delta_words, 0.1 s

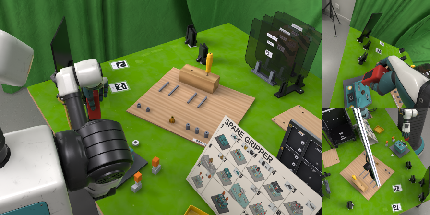R -212 789 927, 1 100 -1, -9 1 100, 36, tips 14 22 124, 21 72 126, 4 74 126, -12 62 121, -28 67 109. Base. Camera 1088, 2 66 75, 100 -3 0

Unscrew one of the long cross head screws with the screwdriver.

R up 5 close 15t505539485i499476492m500485495r500500500l500500500 B500500500
